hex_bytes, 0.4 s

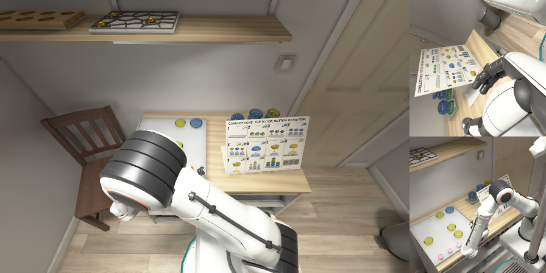R -57 655 367, 37 8 93, 82 45 -36, 66, tips 22 23 177, 34 110 178, 9 110 178, -14 57 94, -30 55 85. Base. Head 0 50. Camera 828, 0 77 64, 100 0 0

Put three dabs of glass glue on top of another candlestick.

63F8C97738B7625524853800800800800800800800800800800800800800800800800800800800800
